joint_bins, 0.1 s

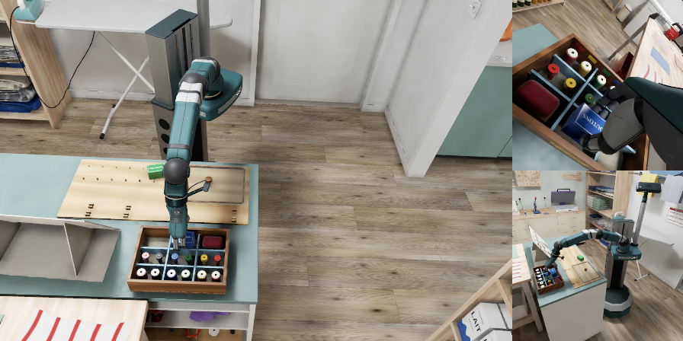R joints 65 60 42 50 0, 385 -670 80, -7 16 -99, 41 -90 -17, 37, tips 15 20 124, 21 72 125, 4 72 126. Torso joints 588. Base. Camera 845 -1197 1133, -27 62 -73, 89 45 6

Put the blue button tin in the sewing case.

128 128 128 128 128 60 128 128 128 128 128 128 128 128 128 128 128 128 128
